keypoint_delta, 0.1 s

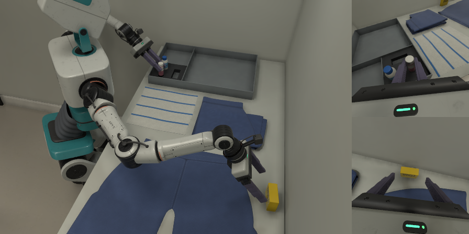R 299 902 618, 59 80 -10, -16 0 -99, 109. L -71 931 1357, 70 59 -40, -50 1 -87, 26. Base. Camera 1009, 0 69 73, 100 -1 0

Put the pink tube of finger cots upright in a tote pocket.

R500500500 L500501500502499504498499496 B500500500
